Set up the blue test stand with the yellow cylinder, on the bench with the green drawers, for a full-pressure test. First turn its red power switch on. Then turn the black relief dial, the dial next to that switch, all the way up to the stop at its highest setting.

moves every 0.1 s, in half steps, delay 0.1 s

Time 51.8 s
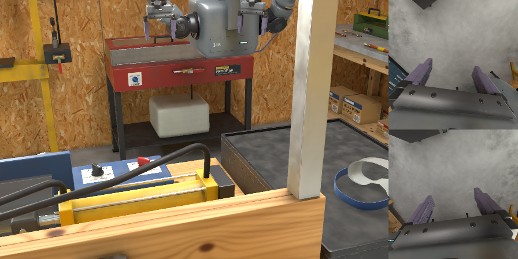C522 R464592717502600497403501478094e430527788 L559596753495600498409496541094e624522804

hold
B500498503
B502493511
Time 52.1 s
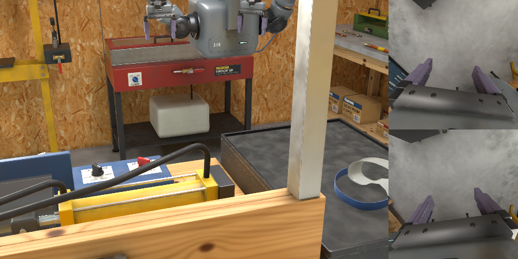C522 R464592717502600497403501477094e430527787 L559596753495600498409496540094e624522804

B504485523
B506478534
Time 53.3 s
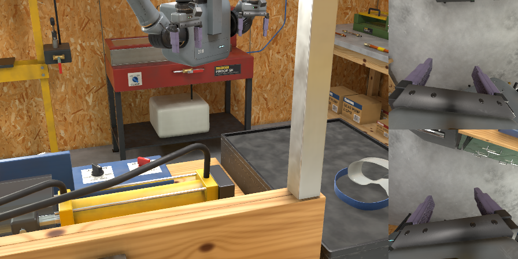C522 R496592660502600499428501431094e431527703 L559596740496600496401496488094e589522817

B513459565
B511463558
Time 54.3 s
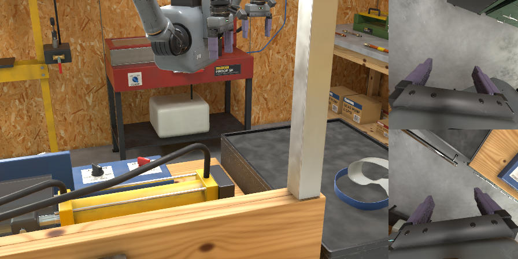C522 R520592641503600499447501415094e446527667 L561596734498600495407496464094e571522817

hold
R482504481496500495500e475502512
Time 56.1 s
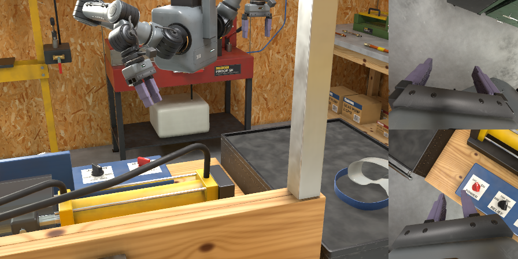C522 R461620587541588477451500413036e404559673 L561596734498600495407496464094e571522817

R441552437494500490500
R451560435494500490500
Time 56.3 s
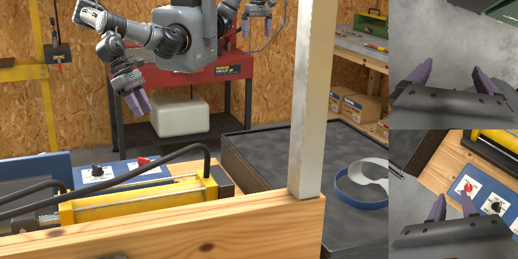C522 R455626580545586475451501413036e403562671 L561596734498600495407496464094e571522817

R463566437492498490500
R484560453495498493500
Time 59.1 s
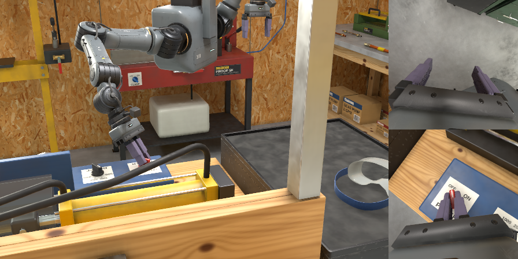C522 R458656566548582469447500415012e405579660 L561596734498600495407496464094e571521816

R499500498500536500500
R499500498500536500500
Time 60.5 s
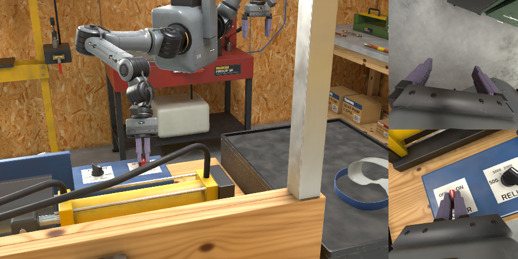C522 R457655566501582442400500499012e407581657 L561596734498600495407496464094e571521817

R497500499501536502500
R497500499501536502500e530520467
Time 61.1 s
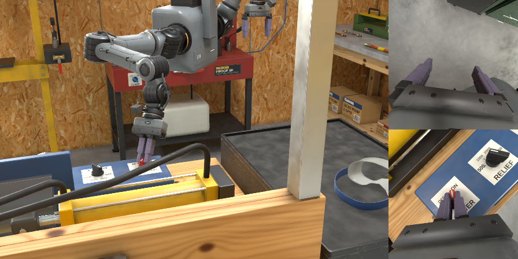C522 R456655566477582447409500541012e418585646 L561596734498600495407496464094e571522817

R500500500500518500500
R500500500500510500500
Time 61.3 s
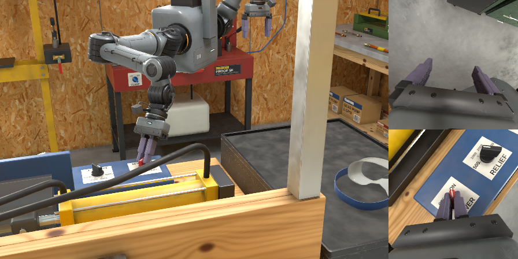C522 R456655566472582450413500548012e420586644 L561596734498600495407496464094e571522816

hold
hold
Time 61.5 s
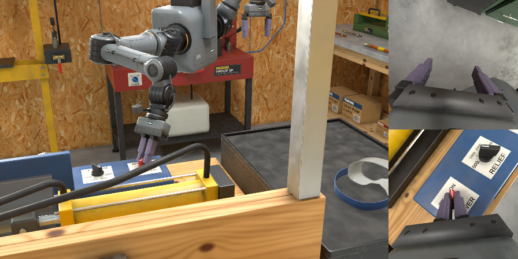C522 R456655566472582450413500549012e420586644 L561596734498600495407496464094e571522817

hold
hold
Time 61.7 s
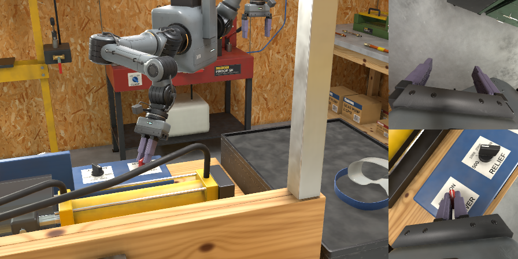C522 R456655566472582450413500549012e420586644 L561596734498600495407496464094e571522817

hold
R500500500500508500524
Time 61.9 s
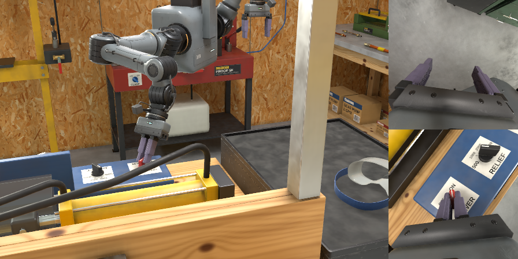C522 R456655566472582450413500549012e420586644 L561596734498600495407496464094e571522817

hold
hold
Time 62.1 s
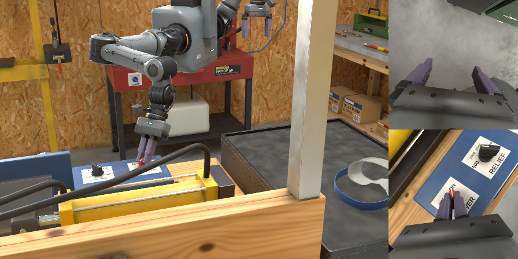C522 R456655566472582450413500549012e420586644 L561596734498600495407496464094e571522817

hold
hold
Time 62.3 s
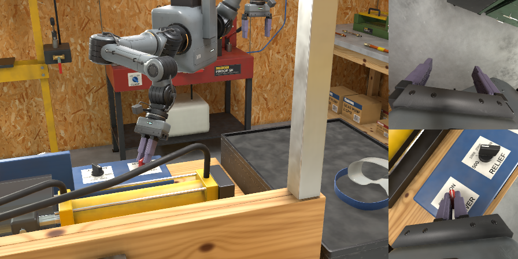C522 R456655566472582450413500549020e420586644 L561596734498600495407496464094e571522817

hold
R498496501
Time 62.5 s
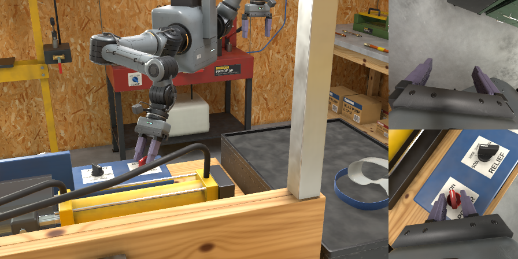C522 R457655566471582450414500551036e421586644 L561596734498600495407496464094e571522817

R498480505500498500500e496480506
R494464507500490500500e485466517
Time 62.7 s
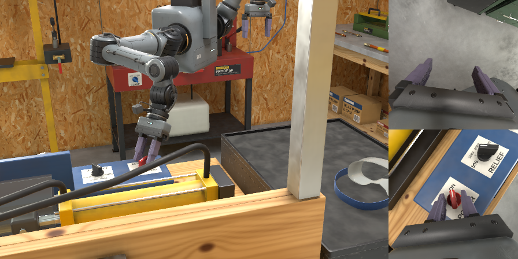C522 R456654566471582450414500551036e420584644 L561596734498600495407496464094e571522817

R485462506502476499500e470452533
R477464502502466499500e460436550
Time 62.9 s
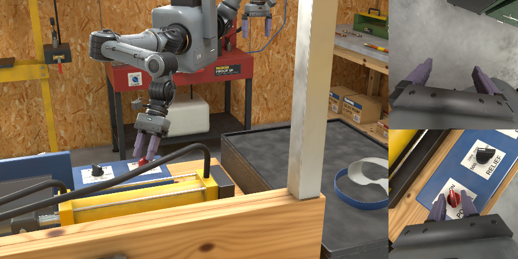C522 R456650567474582449411500546036e417579648 L561596734498600495407496464094e571522817

R468468500500464500500e457436560
R463472498500462500500
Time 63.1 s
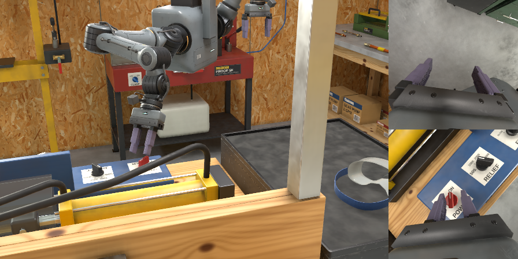C522 R453646567480582446406500534036e412572654 L561596734498600495407496464094e571522817

R456478498500462500500
R451482496499464498500
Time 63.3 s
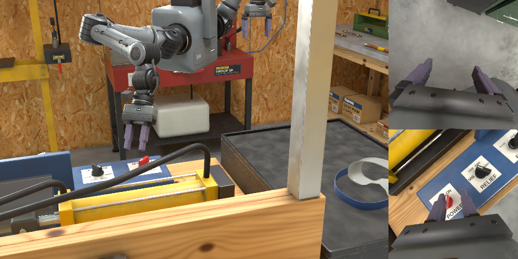C522 R448643567488582444402499520036e408569661 L561596734498600495407496464094e571522817

R446486493499464498500
R443490492500462500500
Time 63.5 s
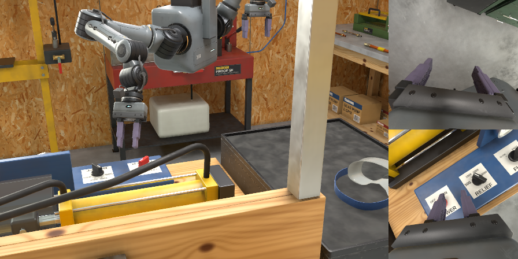C522 R443642566496582443400500506036e404567667 L561596734498600495407496464094e571522817

R443494492500462500500
R445498491499464498500
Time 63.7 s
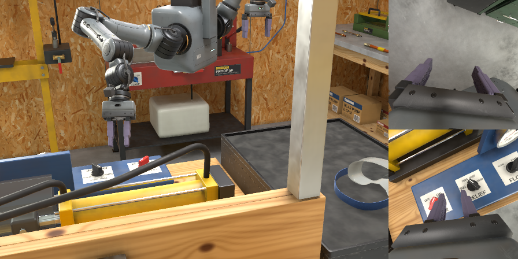C522 R436641565504582443400499492036e401566671 L561596734498600495407496464094e571522817

R450500492499464498500
R452504493500464500500
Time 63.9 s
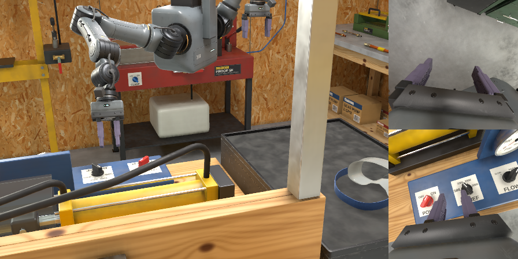C522 R430641564513582444402500478036e400567674 L561596734498600495407496464094e571522817

R456506492500464500500
R462510491500464500500
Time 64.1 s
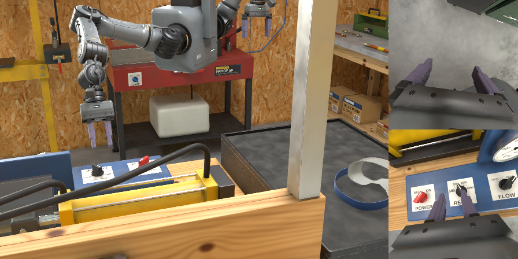C522 R425641564520582446406500465036e400567674 L561596734498600495407496464094e571522817

R471512492500464500500
R483512494500466500500
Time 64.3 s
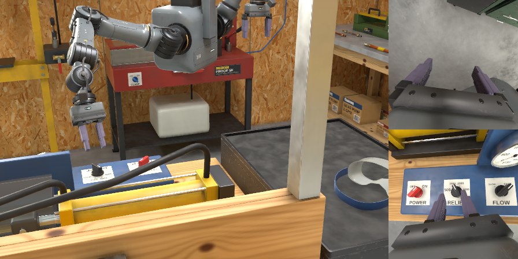C522 R421643563528582450412500452036e401567672 L561596734498600495407496464094e571522817

R492514497500470500500
R497512497500476500500
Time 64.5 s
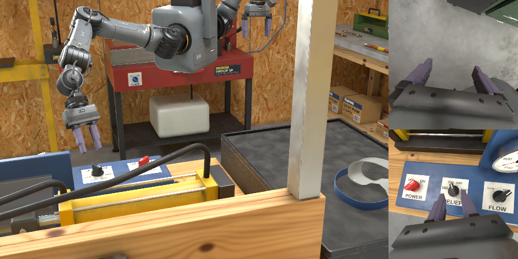C522 R420644562534582454419500441036e402568669 L561596734498600495407496464094e571522817

hold
R500502500
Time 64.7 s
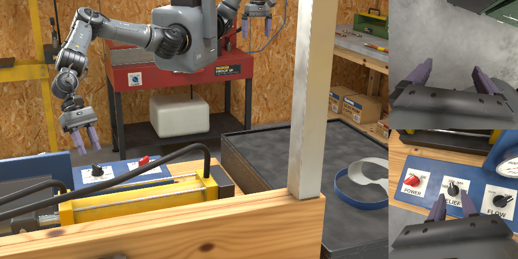C522 R419645562537582457424500435036e403568668 L561596734498600495407496464094e571522817

R501500502500500500500
R500500500
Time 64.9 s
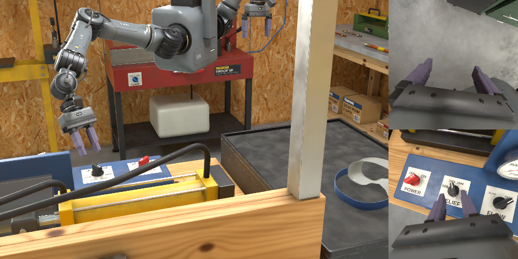C522 R419645562538582457424500435036e402568668 L561596734498600495407496464094e571522817

hold
hold
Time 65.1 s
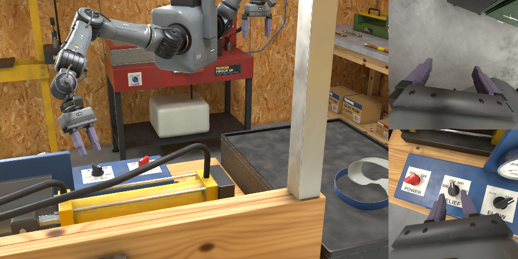C522 R419645562538582457424500434036e402568668 L561596734498600495407496464094e571522817

hold
R502504499
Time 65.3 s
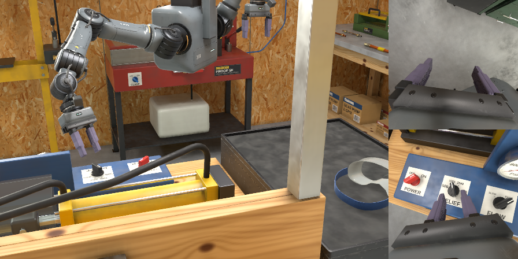C522 R419645562538582457424500434036e403568668 L561596734498600495407496464094e571522817

R509518490
R516534481
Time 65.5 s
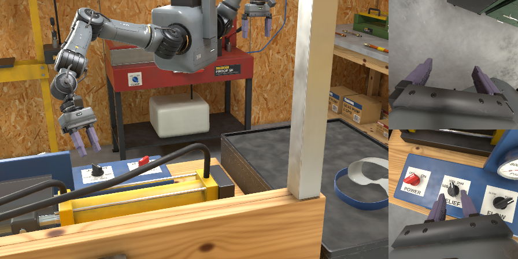C522 R420646561537582457424500435036e403569667 L561596734498600495407496464094e571522817

R520538479
R516534481
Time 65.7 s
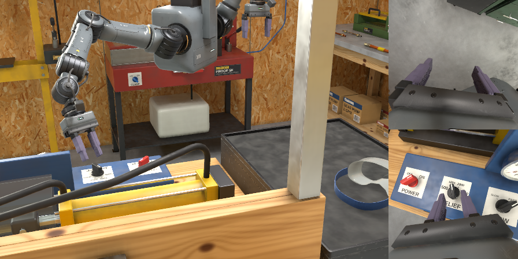C522 R422650559538582457425500434036e404572664 L561596734498600495407496464094e571522817

R511528485
R510520487
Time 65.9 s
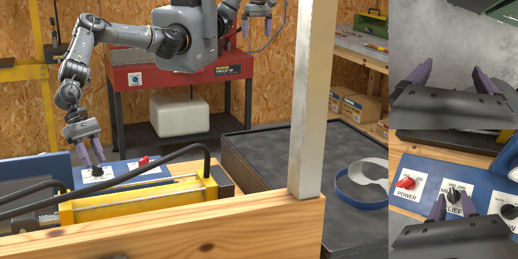C522 R424654557538582457425500434036e405574662 L561596734498600495407496464094e571522817

R504512494
R502504499e496510501
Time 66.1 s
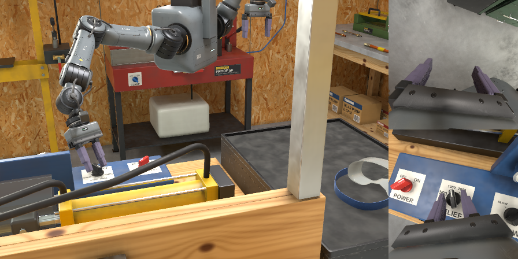C522 R424656556538582457425500434036e405575661 L561596734498600495407496464094e571522817

R501502502500500500464
hold
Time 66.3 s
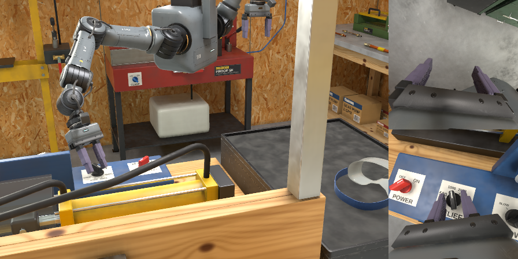C522 R424656556538582457424500434036e405576661 L561596734498600495407496464094e571522817

R500502500
hold
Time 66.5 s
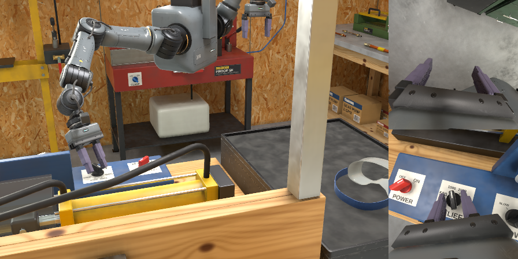C522 R425656556538582457425500434033e405576661 L561596734498600495407496464094e571522817

hold
hold
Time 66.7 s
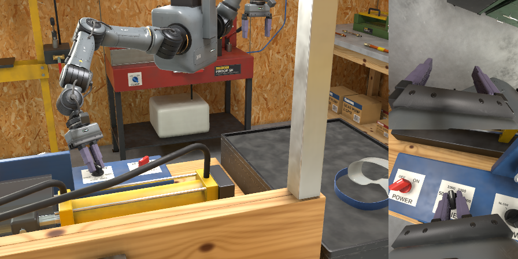C522 R425656556538582457425500434012e405576661 L561596734498600495407496464094e571522817

R499502498498502501500
R497502499500512500500
